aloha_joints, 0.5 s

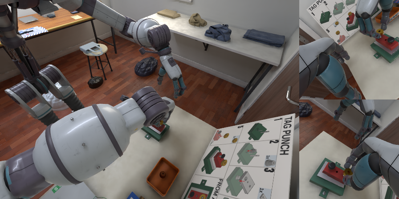R joints 75 32 -72 97 78 -58 -21, 663 43 98, 1 0 -100, 23 97 1, 17, tips 22 38 153, 34 77 154, 9 74 155. L joints 41 50 -31 119 46 -73 21, 628 231 120, 0 1 -100, -92 39 0, 100, tips 22 2 153, 30 -118 155, 6 -118 155. Torso joints 537. Base. Camera 750 -295 607, -26 62 -74, 91 42 3
[0.710, 0.879, -0.547, 2.076, 0.804, -1.275, 0.370, 0.84, 0.022, 0.002, 0.153, 0.030, -0.118, 0.155, 0.006, -0.118, 0.155, 1.306, 0.567, -1.257, 1.688, 1.361, -1.018, -0.359, 0.14, 0.022, 0.038, 0.153, 0.034, 0.077, 0.154, 0.009, 0.074, 0.155, 0.537, 0.000, 0.000, 0.000]

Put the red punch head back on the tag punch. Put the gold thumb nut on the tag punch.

[0.710, 0.879, -0.547, 2.076, 0.803, -1.276, 0.371, 0.84, 0.022, 0.003, 0.153, 0.030, -0.118, 0.155, 0.006, -0.118, 0.155, 1.290, 0.574, -1.256, 1.698, 1.334, -0.987, -0.366, 0.02, 0.024, 0.053, 0.149, 0.032, 0.067, 0.151, 0.009, 0.069, 0.153, 0.537, 0.000, 0.000, 0.000]
